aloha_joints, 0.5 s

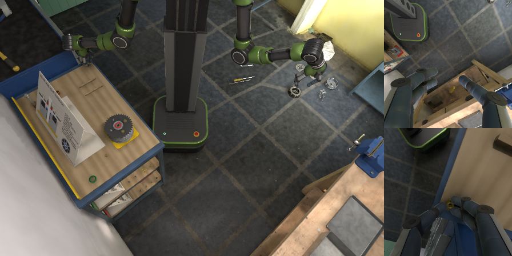R joints 101 10 65 -38 -87 -70, -60 -609 876, 0 0 -100, 91 -41 0, 7, tips 0 -11 146, 12 14 147, -12 12 147. L joints 53 8 124 -22 -97 -155, 308 583 1199, 0 0 -100, 4 100 0, 40, tips 0 29 145, 12 -28 147, -12 -28 146. Torso joints 845. Base. Camera 1049 -57 2176, -44 7 -89, 2 100 7
[0.918, 0.137, 2.172, -0.380, -1.698, -2.697, 0.32, 0.000, 0.029, 0.145, 0.012, -0.028, 0.147, -0.012, -0.028, 0.146, 1.755, 0.178, 1.132, -0.671, -1.523, -1.221, 0.06, 0.000, -0.011, 0.146, 0.012, 0.014, 0.147, -0.012, 0.012, 0.147, 0.845, 0.000, 0.000, 0.000]

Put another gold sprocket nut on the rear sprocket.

[0.918, 0.137, 2.173, -0.380, -1.699, -2.697, 0.32, 0.000, 0.029, 0.145, 0.012, -0.028, 0.147, -0.012, -0.028, 0.146, 1.755, 0.179, 1.129, -0.673, -1.521, -1.218, 0.00, 0.000, -0.004, 0.144, 0.012, 0.007, 0.146, -0.012, 0.007, 0.146, 0.844, 0.000, 0.000, 0.000]
